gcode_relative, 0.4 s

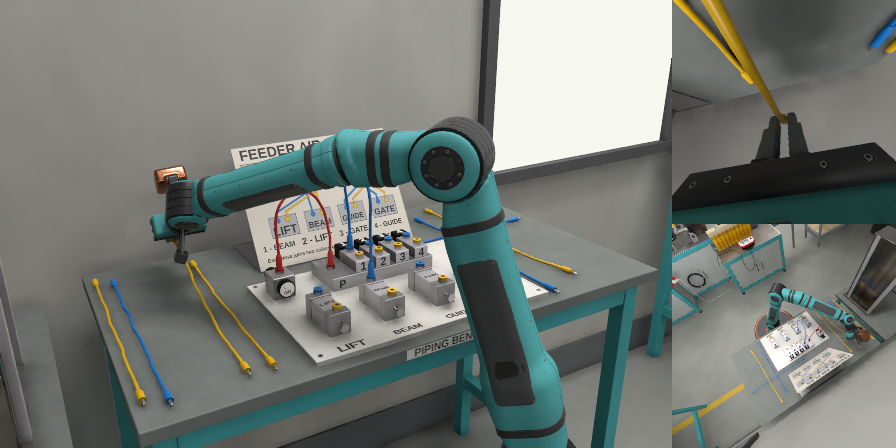R 707 563 92, 80 14 -58, -17 99 0, 12. Camera -724 596 623, 90 -27 -35, -29 -96 -3

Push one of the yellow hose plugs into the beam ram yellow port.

G91 G1 X-6.6 Y26.0 Z105.6 A11.1 B3.4 C-6.3 S0.0
